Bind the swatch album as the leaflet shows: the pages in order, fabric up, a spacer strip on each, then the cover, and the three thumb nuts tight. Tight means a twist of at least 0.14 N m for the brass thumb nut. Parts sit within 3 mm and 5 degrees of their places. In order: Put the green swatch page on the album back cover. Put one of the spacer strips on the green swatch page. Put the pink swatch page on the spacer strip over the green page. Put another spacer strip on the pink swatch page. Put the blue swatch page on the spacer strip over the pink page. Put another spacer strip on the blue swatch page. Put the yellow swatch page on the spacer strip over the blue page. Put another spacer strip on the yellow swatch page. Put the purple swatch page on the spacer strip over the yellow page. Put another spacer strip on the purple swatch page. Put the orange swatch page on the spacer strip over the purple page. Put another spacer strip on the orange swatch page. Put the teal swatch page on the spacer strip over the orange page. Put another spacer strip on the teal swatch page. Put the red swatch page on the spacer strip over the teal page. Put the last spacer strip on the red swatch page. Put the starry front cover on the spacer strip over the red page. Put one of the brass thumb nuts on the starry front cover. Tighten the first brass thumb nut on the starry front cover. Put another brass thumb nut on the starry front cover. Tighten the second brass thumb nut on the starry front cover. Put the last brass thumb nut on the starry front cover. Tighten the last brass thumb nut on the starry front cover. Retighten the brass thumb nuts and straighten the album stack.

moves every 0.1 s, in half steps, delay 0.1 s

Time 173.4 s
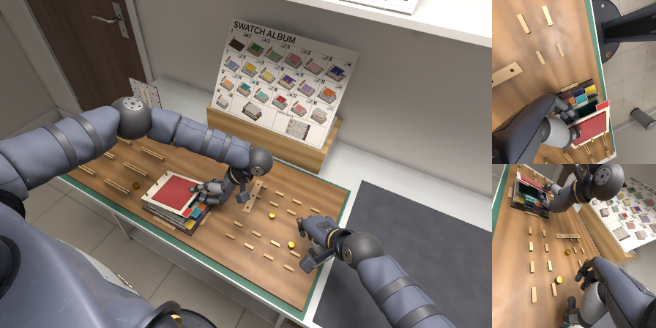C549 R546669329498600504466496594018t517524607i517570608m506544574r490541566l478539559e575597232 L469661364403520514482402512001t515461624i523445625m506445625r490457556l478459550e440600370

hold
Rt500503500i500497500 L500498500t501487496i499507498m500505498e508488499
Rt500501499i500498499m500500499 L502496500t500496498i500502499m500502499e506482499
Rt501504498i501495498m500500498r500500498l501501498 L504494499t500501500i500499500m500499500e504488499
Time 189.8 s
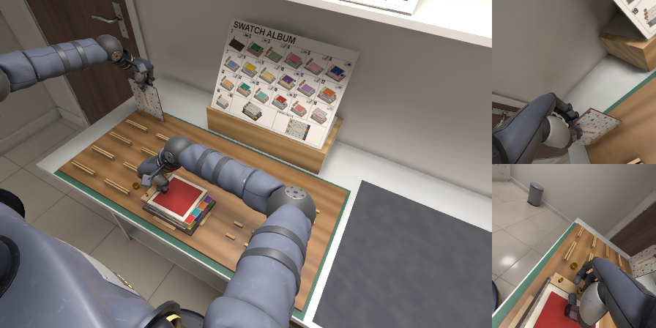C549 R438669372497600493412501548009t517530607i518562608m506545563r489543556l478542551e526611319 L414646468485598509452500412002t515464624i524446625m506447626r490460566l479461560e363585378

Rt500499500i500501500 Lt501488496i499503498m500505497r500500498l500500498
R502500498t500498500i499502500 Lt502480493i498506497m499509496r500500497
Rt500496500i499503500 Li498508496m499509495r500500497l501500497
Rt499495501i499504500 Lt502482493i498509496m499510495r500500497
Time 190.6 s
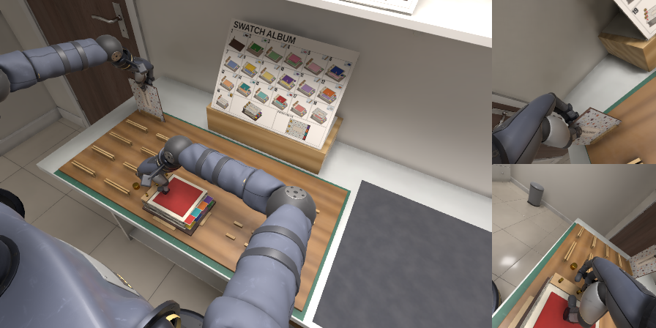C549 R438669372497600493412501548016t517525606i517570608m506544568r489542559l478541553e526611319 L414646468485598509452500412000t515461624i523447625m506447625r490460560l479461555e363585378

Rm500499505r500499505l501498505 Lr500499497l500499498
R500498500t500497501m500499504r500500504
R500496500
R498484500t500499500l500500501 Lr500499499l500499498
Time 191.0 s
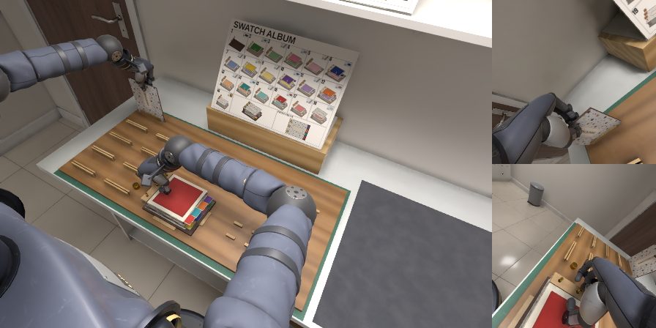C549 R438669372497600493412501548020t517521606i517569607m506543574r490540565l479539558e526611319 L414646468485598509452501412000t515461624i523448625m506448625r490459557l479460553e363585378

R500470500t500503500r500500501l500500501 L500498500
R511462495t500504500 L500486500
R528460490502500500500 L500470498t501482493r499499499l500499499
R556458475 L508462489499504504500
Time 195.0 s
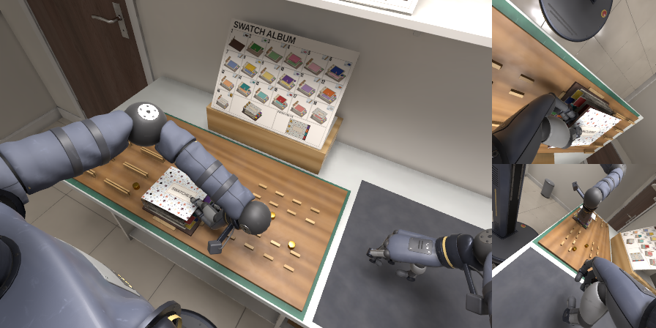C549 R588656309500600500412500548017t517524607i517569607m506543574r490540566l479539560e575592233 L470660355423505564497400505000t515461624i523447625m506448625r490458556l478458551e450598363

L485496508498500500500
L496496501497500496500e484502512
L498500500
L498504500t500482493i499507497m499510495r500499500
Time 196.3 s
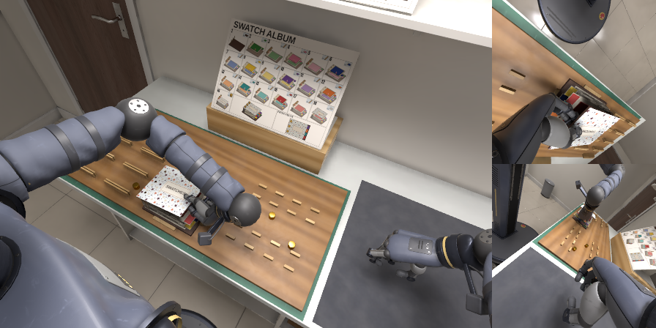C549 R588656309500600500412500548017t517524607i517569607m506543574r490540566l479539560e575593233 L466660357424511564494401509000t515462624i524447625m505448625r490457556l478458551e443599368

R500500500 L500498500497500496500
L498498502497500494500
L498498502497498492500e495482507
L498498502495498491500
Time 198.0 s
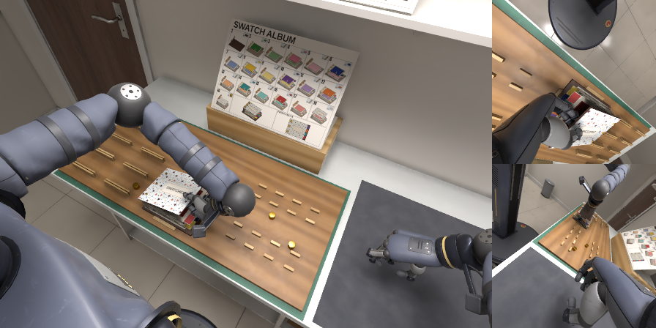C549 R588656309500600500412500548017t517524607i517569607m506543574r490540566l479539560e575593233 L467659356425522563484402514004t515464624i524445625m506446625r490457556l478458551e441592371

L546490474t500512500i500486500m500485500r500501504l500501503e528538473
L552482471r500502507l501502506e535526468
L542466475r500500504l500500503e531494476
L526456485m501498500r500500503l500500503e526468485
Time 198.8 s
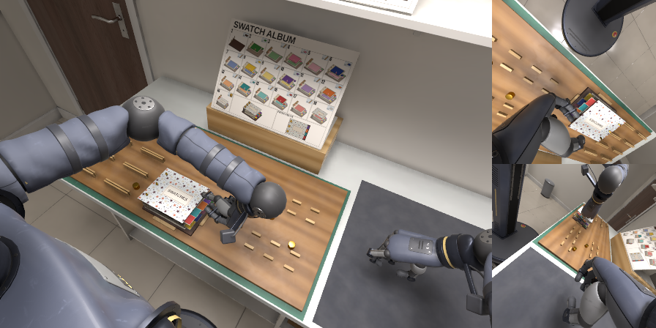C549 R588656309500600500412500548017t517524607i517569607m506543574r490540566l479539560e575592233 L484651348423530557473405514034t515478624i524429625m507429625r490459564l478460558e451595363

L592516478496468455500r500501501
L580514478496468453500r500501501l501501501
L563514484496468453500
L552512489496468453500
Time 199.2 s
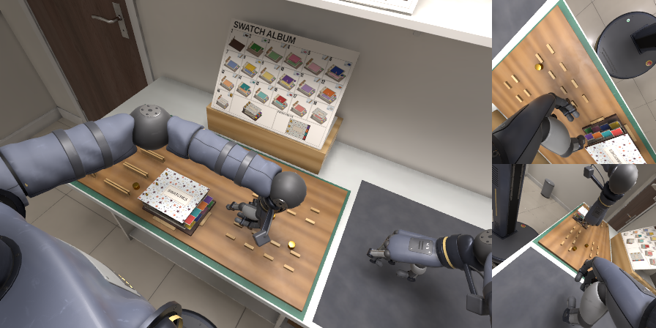C549 R588656309500600500412500548017t517524607i517569607m506543574r490540566l479539560e575592233 L501655343425553540445417508034t515478624i524429625m507429625r490460566l478460559e454597360

L542510491496468453500e477506521
L535510495498468455500
L531508496498468455500
L529510494496468455500
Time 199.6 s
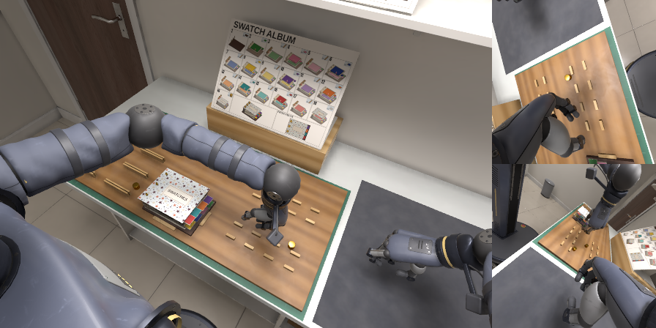C549 R588656309500600500412500548017t517524607i517569607m506543574r490540566l479539560e575592233 L512659341440577522420440493034t515478624i524429625m507429625r490460566l479461560e450599363

L533512494496466455500
L540518491498466455500
L554526485498468455500
L569534481496468457500
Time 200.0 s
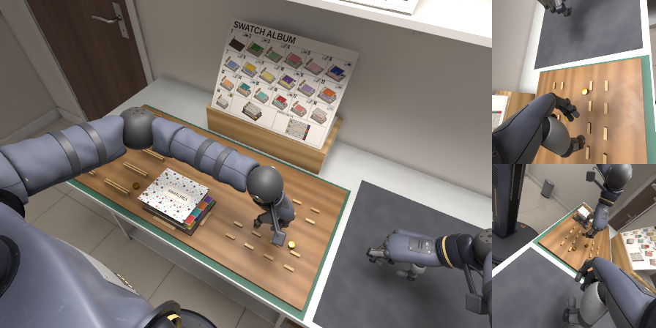C549 R588656309500600500412500548017t517524607i517569607m506543574r490540566l479539560e575592233 L520662339465593508409469472034t515478624i524429625m507429625r490460566l479461560e444605366

L571538479495470461500
L563538480497474465500
L540526487499482476500e509526479
L517512494500490484500
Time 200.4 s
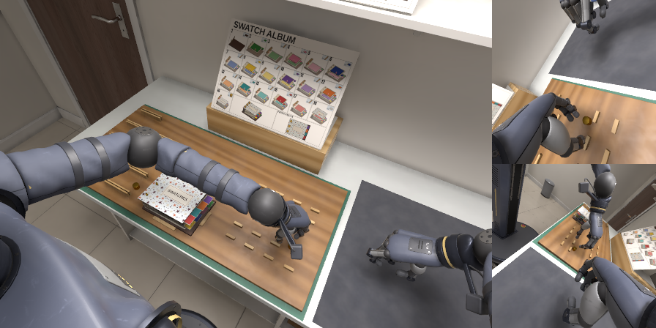C549 R588656309500600500412500548017t517524607i517569607m506543574r490540566l479539560e575592233 L536670335493600500412494452034t515478624i524429625m507429625r490460566l479461560e446615360

L504506501
L498508500500498498500e495518493
hold
hold
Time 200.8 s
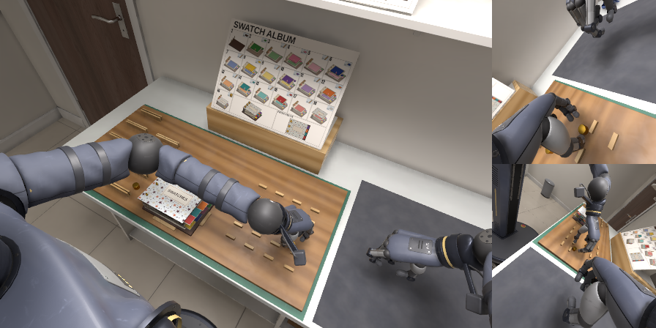C549 R588656309500600500412500548017t517524607i517569607m506543574r490540566l479539560e575592233 L539672334500600500414500448034t515478624i524429625m507429625r490460566l479461560e446618359

L500500502
hold
hold
hold
L500510500t500495500i500505500m500505500
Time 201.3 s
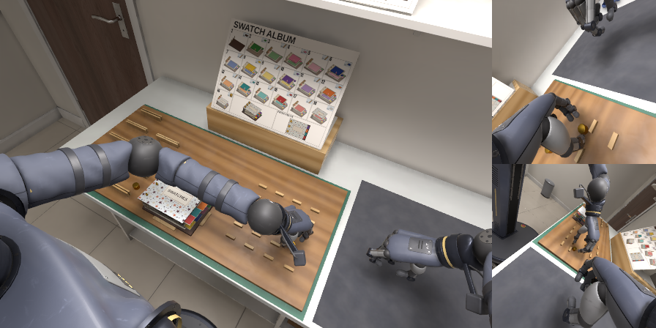C549 R588656309500600500412500548017t517524607i517569607m506543574r490540566l479539560e575592233 L539672334500600500414500448034t515478624i524429625m507429625r490460566l479461560e445618358

L500520500
L498524498t500495500i500505500m500505500
L498520498t500496500i500505500m500505500
L500514498t500496500i500505500m500505500
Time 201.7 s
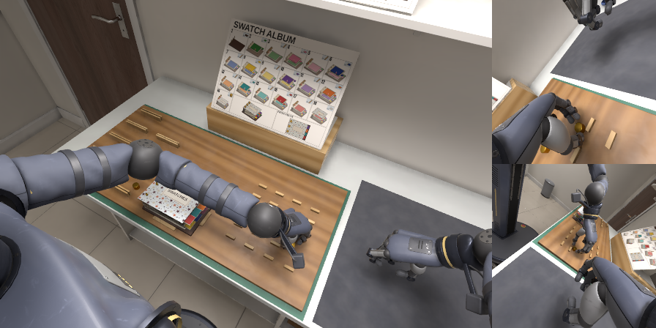C549 R588656309500600500412500548017t517524607i517569607m506543574r490540566l479539560e575592233 L539676334500600500414500448023t515472624i524434625m507434625r490460566l479461560e445620357

L500506500t500496500i500505500m500506500e495514493
Lt500496500i500505500m500506500
Lt500495500i500505500m500506500
Lt500498499i500501499m500502499
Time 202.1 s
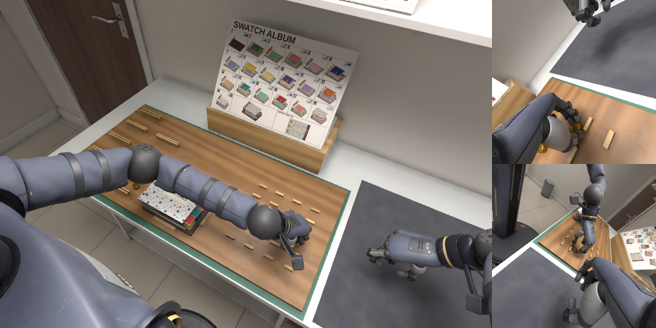C549 R588656309500600500412500548017t517524607i517569607m506543574r490540566l479539560e575592233 L539677334500600500414500448014t515469625i524440626m507440626r490460566l479461560e444622356

Lt500492497i499503498m499504497r500500499l500500499
L498502500t501485495i498505498m499506496r500500497l500500497
Lt501482494i498507498m499508496l501500497
Lr500500497
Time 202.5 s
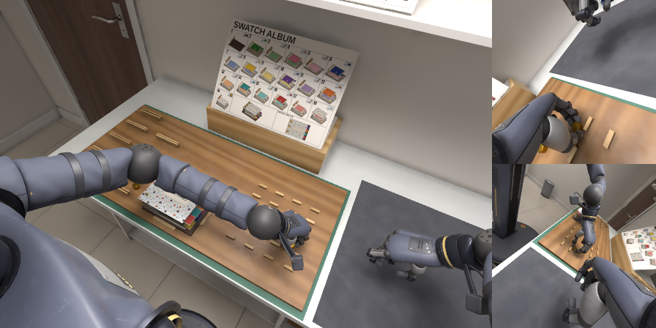C549 R588656309500600500412500548017t517524607i517569607m506543574r490540566l479539560e575592233 L538678334500600500414500448012t516468624i523441625m506440625r490460564l479461558e444623356

Li499508497r500500497l501499497
L500498500t501485495
L500494500r500500497l500500498
L500490500r500499497l500500498
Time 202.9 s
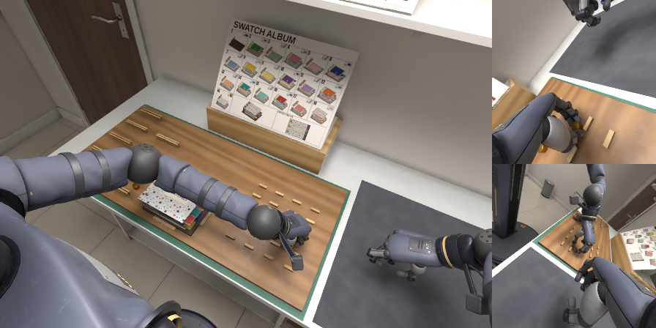C549 R588656309500600500412500548017t517524607i517569607m506543574r490540566l479539560e575592233 L538678334500600500415500448011t516467624i524441625m506440625r490460561l479460554e444623356

L498484502500498500500
L491478505500494500500
L470472516498484500500t500484495r500499498l500499498
L444468529496472497500
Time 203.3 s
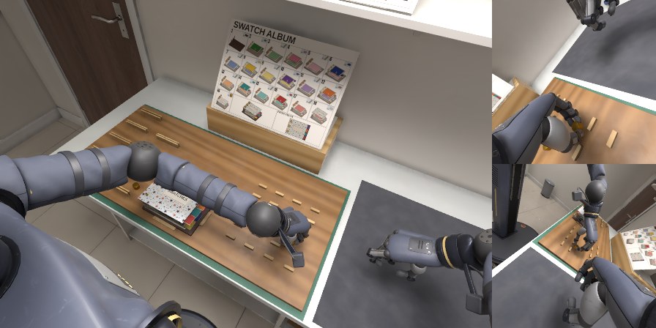C549 R588656309500600500412500548017t517524607i517569607m506543574r490540566l479539560e575592233 L537674334500600500416500445011t516467624i524441625m506440625r490459558l479460553e444622357

L420464540496462499500e449502538
L405462546496456499500r499499499l500499499e444500539
L399462549496452501500e441502536
L395466546496452503500e439504530
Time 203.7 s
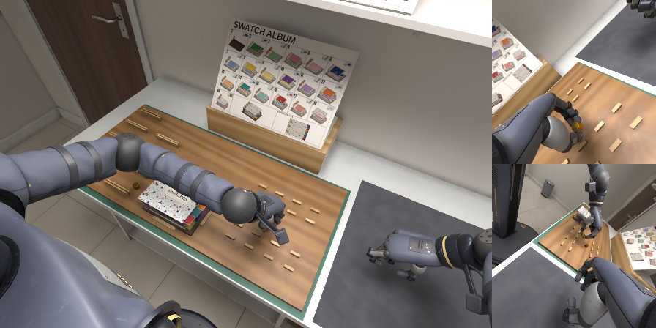C549 R588656309500600500412500548017t517524607i517569607m506543574r490540566l479539560e575592233 L519666343502600498436499423011t515467624i524442625m506440625r490458556l478459551e434622365

L393470544497450504500e440506524
L391472544499448504500e441506520
L391476544499448504500e442498523
L391480544499448506500e445468535
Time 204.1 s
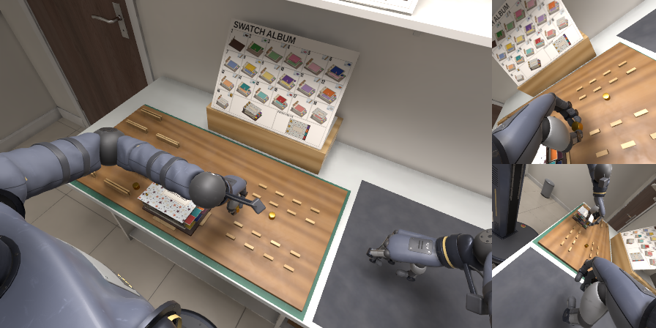C549 R588656309500600500412500548017t517524607i517569607m506543574r490540566l479539560e575592233 L496659352502600496468497405011t515467624i524442625m506440625r490458556l478458551e420623370

L393482542499448506500e449434546
L396482541501448504500e453408548
L389486542501450504500e444406541
L385488543501450504500e431418531
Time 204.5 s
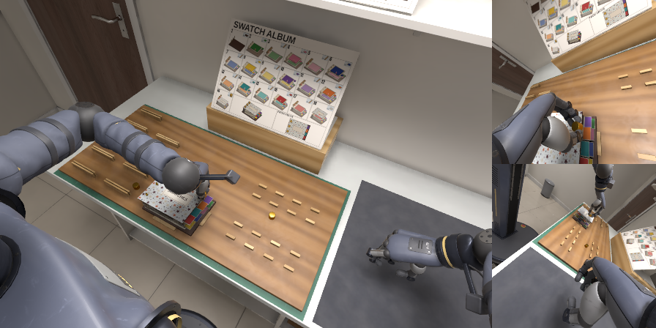C549 R588656309500600500412500548017t517524607i517569607m506543574r490540566l479539560e575592233 L473655361501600497506497400011t515467624i524442625m506440625r490458556l478458551e408611379

L385492543501450504500e423438520
L389494542501452504500e420452509
L402496537501456504500e427464502
L419498530502462502500e438474498
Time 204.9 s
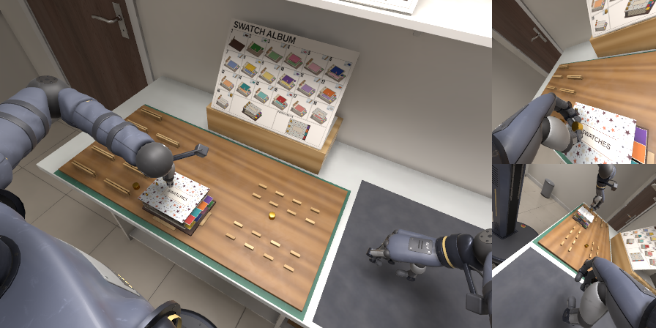C549 R588656309500600500412500548017t517524607i517569607m506543574r490540566l479539560e575592233 L449654370501600499541499409011t515467624i524442625m506440625r490458556l478458551e391597383

L447502519502474502500e456486498
L472502512500484502500e480494497
L491506507e496496499
L500508502e502492502
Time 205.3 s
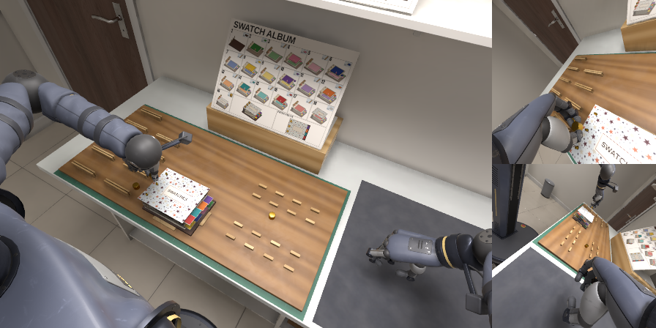C549 R588656309500600500412500548017t517524607i517569607m506543574r490540566l479539560e575592233 L439654374500600499556500417011t515467624i524442625m506440625r490458556l478458551e381594383

L500506500e508490501
L498506498e506486503
L500504498e506486503
L500502500e506490501
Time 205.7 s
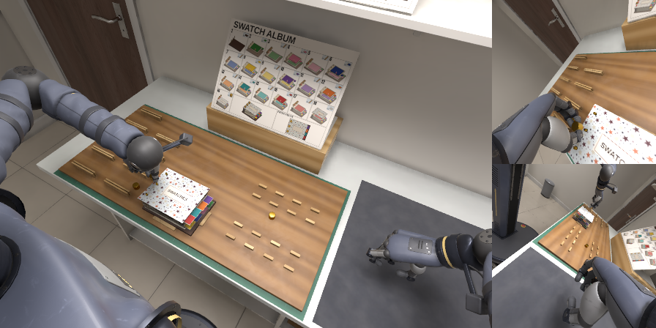C549 R588656309500600500412500548017t517524607i517569607m506543574r490540566l479539560e575593233 L439656374500600500556500417011t515467624i524442625m506440625r490458556l478458551e382592383

Le504492501
L500502500
hold
hold
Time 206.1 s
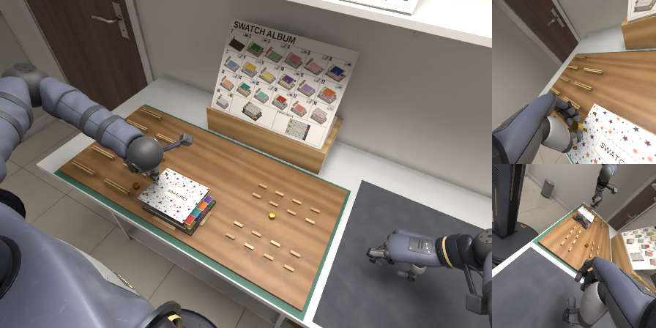C549 R588656309500600500412500548017t517524607i517569607m506543574r490540566l479539560e575593233 L439656374500600499556500417011t515467624i524442625m506440625r490458556l478458551e383590383

L502506498499500504500e514496502
L504512499497500508500e524492503
L506516501497498510500e528494504
L504514501497500510500e526490503
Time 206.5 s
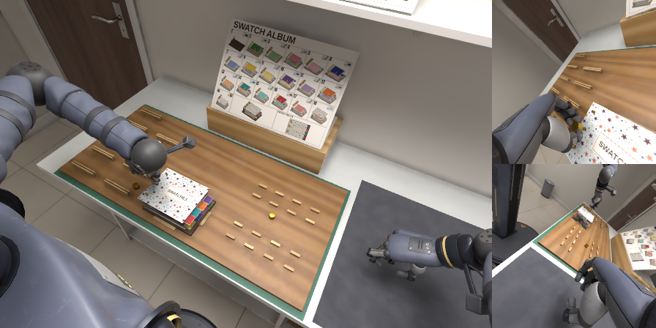C549 R588656309500600500412500548017t517524607i517569607m506543574r490540566l479539560e575592233 L440658374496600498556501417011t515467624i524442625m506440625r490458556l478458551e385589384

L502512502497500506500e518486502
L500508500e510488501
L500506500e508490501
L500506500e508488501
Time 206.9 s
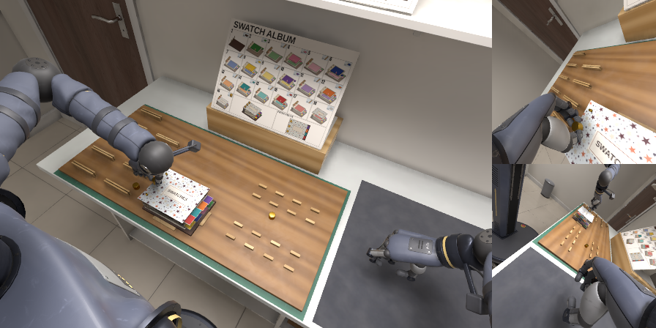C549 R588656309500600500412500548017t517524607i517569607m506543574r490540566l479539560e575592233 L440661374492600497556502417011t515467624i524442625m506440625r490458556l478458551e390586384

L500504500
L500504500
L500504500
L500504500
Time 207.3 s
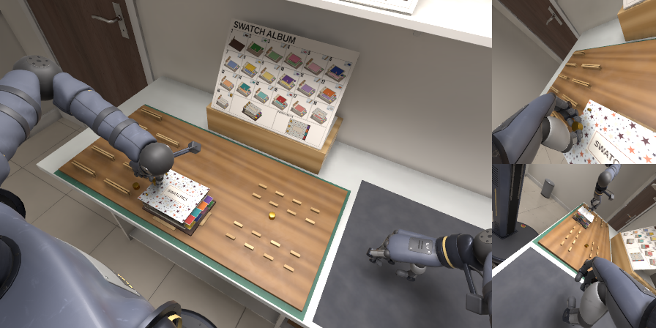C549 R588656309500600500412500548017t517524607i517569607m506543574r490540566l479539560e575592233 L440662374492600497556502417011t515467624i524442625m506440625r490458556l478458551e390586385

hold
L500500500
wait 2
L500500500502520498500
L498500498503542496500
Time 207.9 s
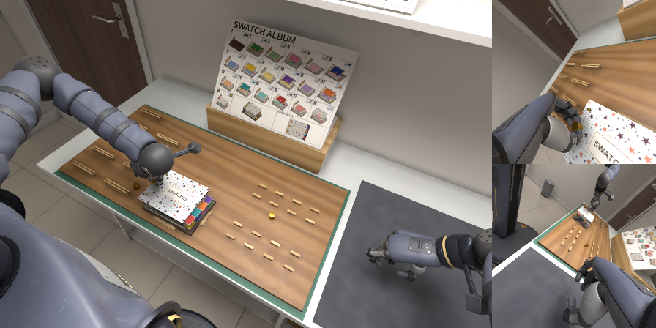C549 R588656309500600500412500548017t517524607i517569607m506543574r490540566l479539560e575592233 L440662374492600497556501417011t515467624i524442625m506440625r490458556l478458551e390586384

L498498498501560494500
L498500500499576494500e437472492
L496500499499592494500e404478481
L496500497499602494500e368502464
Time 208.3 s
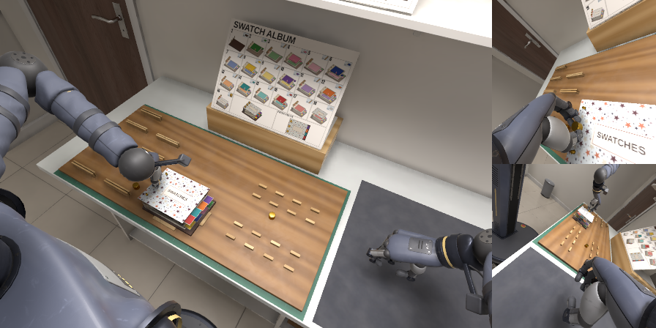C549 R588656309500600500412500548017t517524607i517569607m506543574r490540566l479539560e575593233 L440662374495600500517501401011t515467624i524442625m506440625r490458556l478458551e381582383

L496500499497606494500e356508444
L496500499497606496500
L496500499499600496500
L498502500498594498500
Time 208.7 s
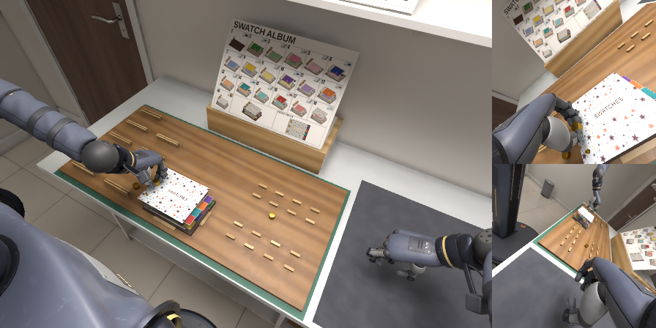C549 R588656309500600500412500548017t517524607i517569607m506543574r490540566l479539560e575592233 L440662374499600500442499418011t515467624i524441625m506440625r490458556l478458551e354581373

L498500500498578498500e471468476
L498500502498558498500
L500500500498546500500
L500500500500542500500e513470506
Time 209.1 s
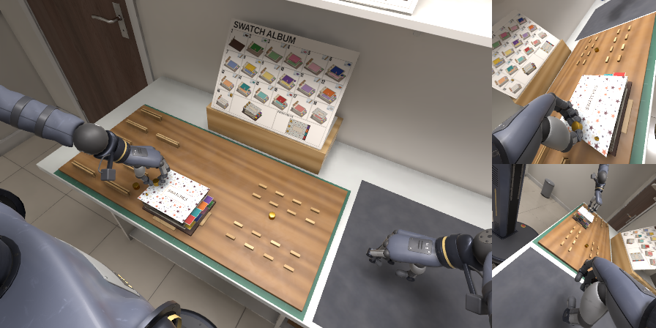C549 R588656309500600500412500548017t517524607i517569607m506543574r490540566l479539560e575593233 L439662374500600500405500468011t515467624i524441625m506440625r490458556l478458551e347573368

L498500502500542500500
L498500502500542500500e511490506
L500502502500542500500e505506505
L500502502500542500500e501520504
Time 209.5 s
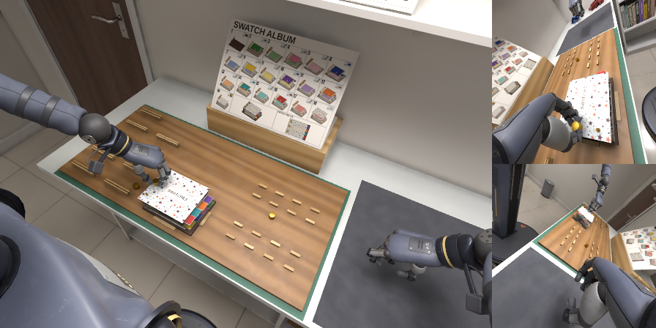C549 R588656309500600500412500548017t517524607i517569607m506543574r490540566l479539560e575592233 L439662374500600500400500494011t515467624i524441625m506440625r490458556l478458551e349570369

L500500502500544500500e494536501
L500500502500544500500
L500502502500558500500e507548509
L500502502500582500500t499485495r500499499
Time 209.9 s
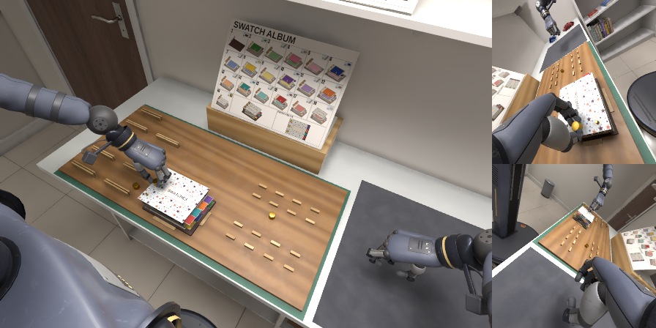C549 R588656309500600500412500548017t517524607i517569607m506543574r490540566l479539560e575593233 L439662374500600500403500526011t516467624i524441625m506440625r490458556l478458551e349576369

L498500500498598500500
L500500500500604500500
L500500500500606500500
L500500500500608502500e594502539
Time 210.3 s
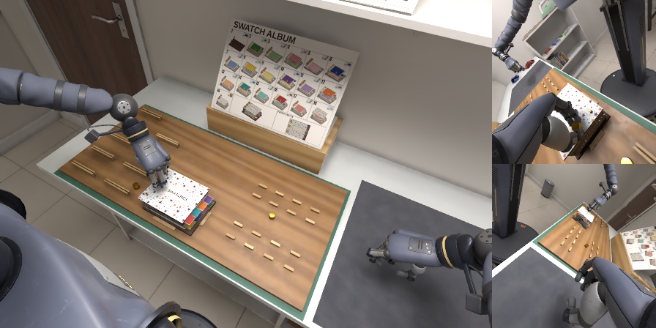C549 R588656309500600500412500548017t517524607i517569607m506543574r490540566l479539560e575593233 L439662374501600500440500580011t516467624i524441625m506440625r490457556l478458550e358583376

L500500500500608502500
L502500498500608502500e594494525
L500500498502608502500
L500500498502610502500e581494513
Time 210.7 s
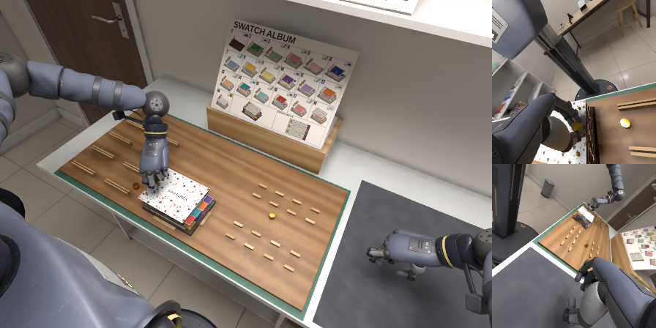C549 R588656309500600500412500548017t517524607i517569607m506543574r490540566l479539560e575592233 L439662374501600499516500599011t516467624i524441625m506440625r490457556l478458550e377583383

L501500496502610502500
L500500498502608502500e564486505
L500500498502608502500
L500500498502608502500t498485495m501508497e549482498
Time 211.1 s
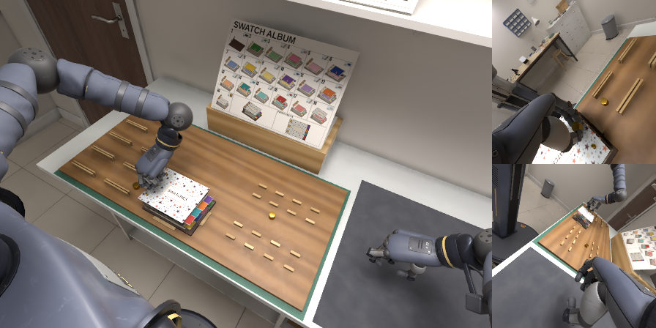C549 R588656309500600500412500548017t517524607i517569607m506543574r490540566l479539560e575592234 L440662374501600499582499557011t516467624i524441625m506441625r490457556l478458550e392581385

L500500498502584502500
L500500498502542502500
L500500498
hold
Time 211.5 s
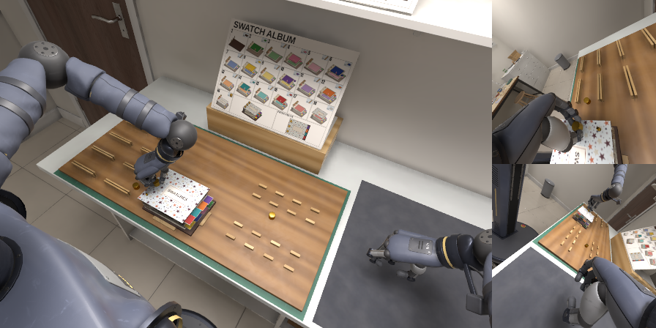C549 R588656309500600500412500548017t517524607i517569607m506543574r490540566l479539560e575593233 L440662374500600499600500503011t515467624i524441625m507440625r490457556l478458550e398578385

hold
L500498498502504500500t499492498i499504499m499504499
L498496498t500501500i500501500m500501500
L498496498500490500500t500502500i500499500m500499500
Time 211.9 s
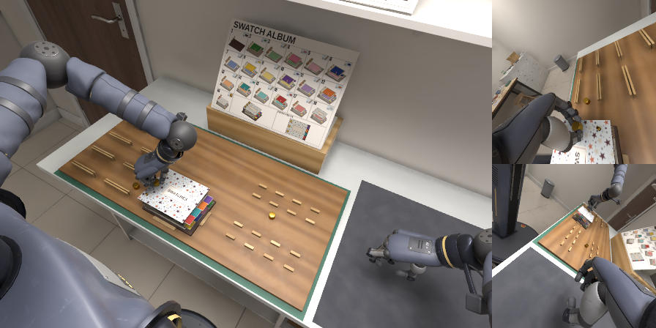C549 R588656309500600500412500548017t517524607i517569607m506543574r490540566l479539560e575593233 L440662374500600500600500502012t515467624i524441625m507440626r490457556l478458550e398578384

L498496500500470500500t500502500i500497500m501497500
L500498500502446500500t499503500i500496500m500496500
L500500500502426500500e478512501
L498500500500408500500i500498500m500497500r500501502l500501501
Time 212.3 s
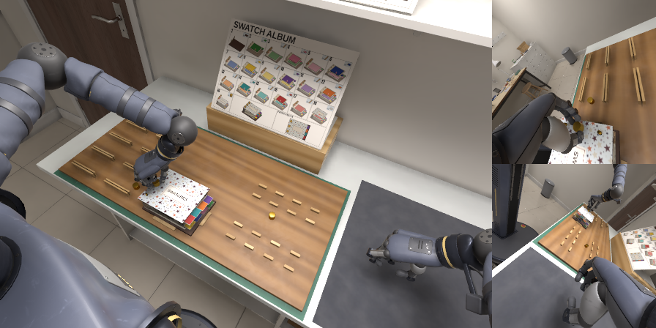C549 R588656309500600500412500548017t517524607i517569607m506543574r490540566l479539560e575593233 L440661374500600500597500523018t516470624i524438625m507437626r490457556l478458550e396579385

L498500502500396500500i499498500m500498499r500501504l500501503e450514499
L498500502500392500500m499499499r500502507l501502506
L500500502500390500500l500500504e428508492
L500502500500390498500i500499500r500500502l500500502
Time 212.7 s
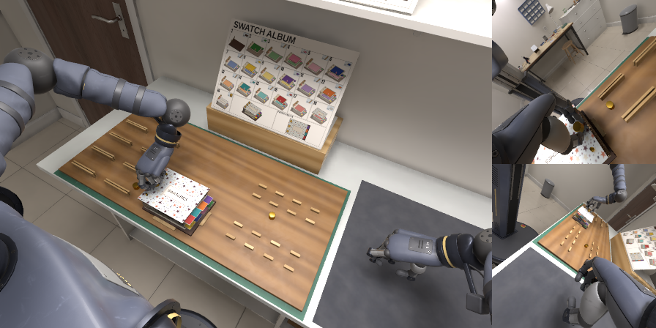C549 R588656309500600500412500548017t517524607i517569607m506543574r490540566l479539560e575591234 L440661374500600500556500583023t515472624i524435625m507434625r490459560l478460554e387582384

L500500500500392498500r500500502l500500502e412502482
L498498498500392500500r500501503
Re500504500 L498498500500390500500e406496467
L498500500500390498500r500500502l501500502
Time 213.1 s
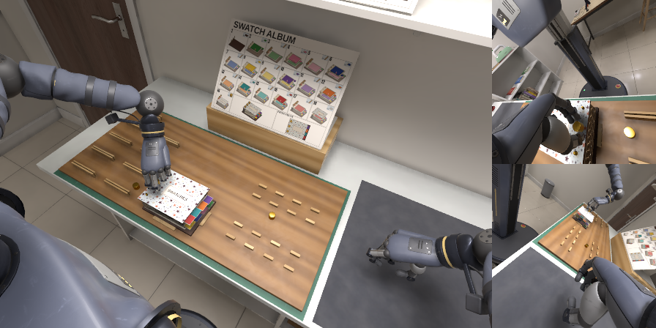C549 R588656309500600500412500548017t517524607i517569607m506543574r490540566l479539560e575592233 L440662374499600500477500597023t515472624i524434625m506434625r490460564l478460557e369583380

L498500500500394498500
Re500502500 L500500498500406498500e431488460
L500500498502416498500l500501501
L500500498502424500500
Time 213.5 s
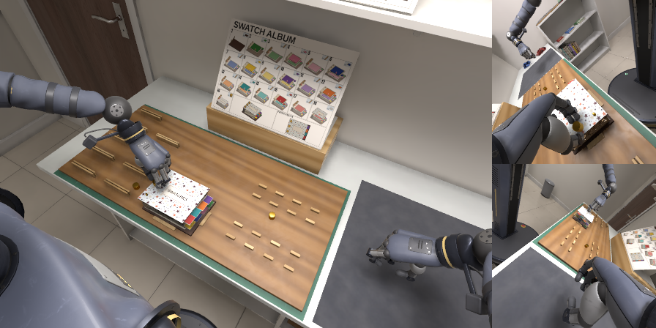C549 R588656309500600500412500548017t517524607i517569607m506543574r490540566l479539560e575593233 L439662374499600499415500553023t515472624i524434625m506434625r490460566l479460559e351582372

L500498498500432500500
Re500502500 L500498498500438498500e471510478
L500500498500440498500e470528480
Re502494502 L500500500500440500500
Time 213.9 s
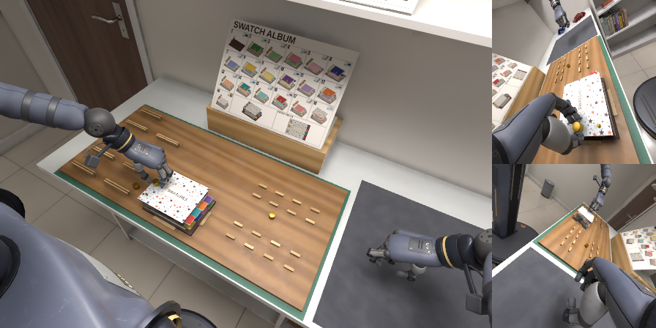C549 R588656309500600500412500548017t517524607i517569607m506543574r490540566l479539560e575593233 L440662374500600500400500503023t515472624i524434625m506434625r490460566l478461560e344581366

Re502488502 L500498502500438500500e489524490
L500498502500438500500
L500500502502434500500
L502500502502422500500
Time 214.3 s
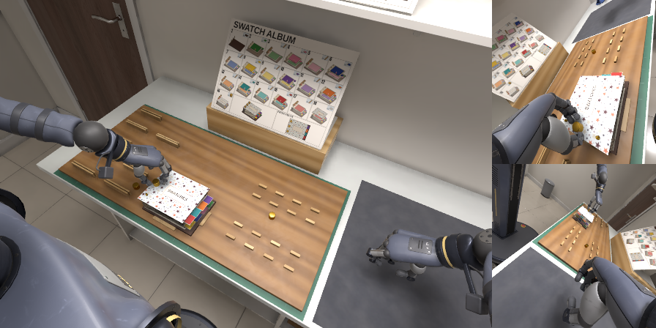C549 R588656309500600500412500548017t517524607i517569607m506543574r490540566l479539560e575592234 L439662374500600499409499459023t515472624i524434625m506434625r490460566l478461560e341586364

L502500500500410500500
L502500500500402500500e574532548
L500500500502394500500
L500500500502390502500e616540554
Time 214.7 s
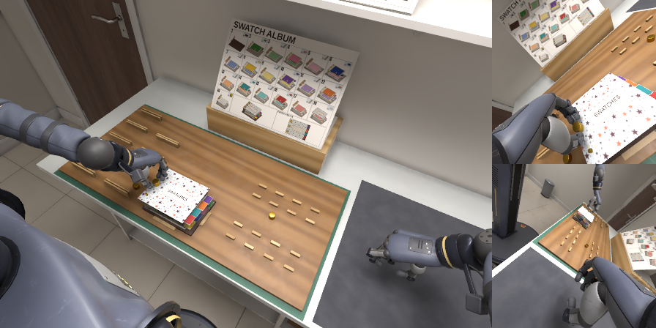C549 R588656309500600500412500548017t517524607i517569607m506543574r490540566l479539560e575592233 L439662374500600499452500412023t515472624i524434625m506434625r490460566l478461560e351592371

L500502500500390502500
L500502500500400502500e601532530
L500502498497414504500e589498526
L500500500499434504500e572476522
